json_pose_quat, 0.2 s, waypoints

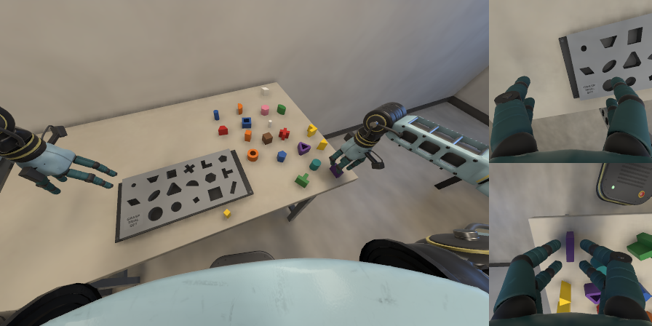R 401 -406 54, 0 0 -100, -20 98 0, 26, tips 19 -21 131, 19 21 131, -19 21 131, -19 -21 131. L 377 398 165, 0 0 -100, 0 -100 0, 112, tips 19 66 131, 19 -66 131, -19 -66 131, -19 66 131. Base. Camera 122 -9 562, 55 -7 -83, -13 -99 0
{"right": {"position": [0.401, -0.406, 0.054], "rotation": [0.001, 0.102, -0.995, 0.001], "gripper": 0.026, "thumb": [0.019, -0.021, 0.131], "index": [0.019, 0.021, 0.131], "middle": [-0.019, 0.021, 0.131], "ring": [-0.019, -0.021, 0.131]}, "left": {"position": [0.377, 0.398, 0.165], "rotation": [0.001, -1.000, 0.000, 0.001], "gripper": 0.112, "thumb": [0.019, 0.066, 0.131], "index": [0.019, -0.066, 0.131], "middle": [-0.019, -0.066, 0.131], "ring": [-0.019, 0.066, 0.131]}, "base": [0.000, 0.000, 0.000]}

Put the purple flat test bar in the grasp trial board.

{"right": {"position": [0.403, -0.407, 0.042], "gripper": 0.027, "index": [0.019, 0.022, 0.131], "middle": [-0.019, 0.022, 0.131], "ring": [-0.019, -0.022, 0.131]}, "left": {"position": [0.378, 0.398, 0.165]}}
